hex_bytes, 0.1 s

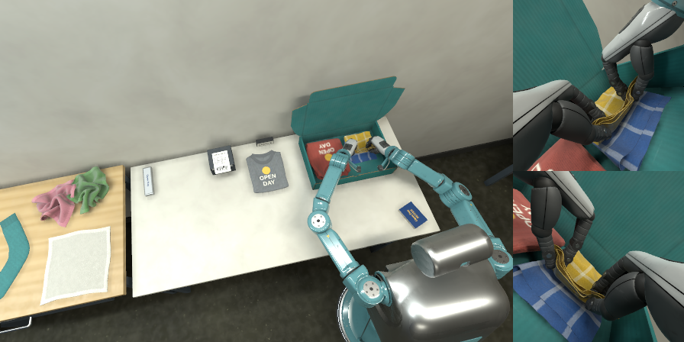R 493 1308 729, -16 94 30, -34 -34 88, 0, tips 15 37 124, 20 52 125, 4 51 125. L 412 1307 713, 34 91 23, -32 35 -88, 0, tips 15 -38 125, 22 -52 126, 4 -51 126. Base. Camera 1344, -5 90 42, 100 5 0

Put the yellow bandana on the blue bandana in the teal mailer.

8027F97F7800800800FF97F97D480B80383080C7FC8228078098047FC800800800FFF80483580D8027CB8197FF7D7808800800800
